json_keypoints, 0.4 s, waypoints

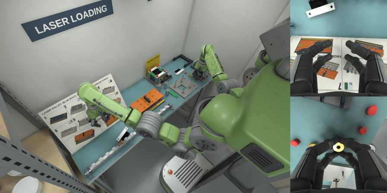R 459 -397 7, 0 0 -100, -95 -30 0, 0, tips 19 -7 147, 18 7 147, -18 7 147, -18 -7 147. L 533 424 116, -1 0 -100, -5 100 0, 29, tips 18 23 146, 18 -23 147, -18 -23 146, -18 23 147. Base. Camera 46 508 874, 48 -40 -78, -64 -77 0
{"right": {"points": [459.4, -397.1, 126.8, 468.8, -394.0, 6.8, 449.7, -400.0, 6.8], "thumb": [18.7, -7.2, 146.8], "index": [18.4, 6.9, 147.3], "middle": [-18.4, 7.0, 147.2], "ring": [-18.4, -6.8, 147.4]}, "left": {"points": [534.3, 424.0, 236.4, 531.8, 448.3, 116.4, 534.2, 399.0, 116.5], "thumb": [18.4, 22.6, 146.4], "index": [18.4, -22.7, 146.5], "middle": [-18.4, -23.0, 146.5], "ring": [-18.4, 23.0, 146.7]}, "base": [0.0, 0.0, 0.000]}

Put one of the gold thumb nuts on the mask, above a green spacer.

{"right": {"points": [458.2, -380.8, 172.1, 469.4, -382.7, 52.2, 450.6, -389.4, 52.2], "thumb": [18.7, 7.0, 139.1], "index": [18.4, -15.2, 135.4], "middle": [-18.4, -14.7, 135.5], "ring": [-18.4, 15.8, 134.8]}, "left": {"points": [534.4, 423.8, 236.5, 531.9, 448.1, 116.5, 534.3, 398.7, 116.6], "thumb": [18.4, 21.9, 146.4], "index": [18.4, -22.8, 146.5], "middle": [-18.4, -23.1, 146.4], "ring": [-18.4, 22.5, 146.6]}}
